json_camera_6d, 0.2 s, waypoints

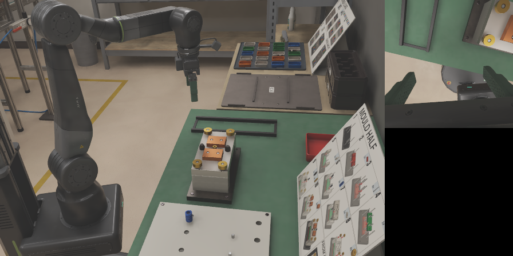R -2 -125 1243, 7 85 52, 13 51 -85, 110. Camera 742, -7 -85 -53
{"arm": {"position": [-0.002, -0.125, 1.243], "rotation": [0.989, -0.126, 0.075, 0.130, 0.514, -0.848], "gripper": 0.110}}

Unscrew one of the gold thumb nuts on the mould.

{"arm": {"position": [0.003, -0.121, 1.238], "rotation": [0.993, -0.007, -0.117, -0.096, 0.529, -0.843], "gripper": 0.070}}
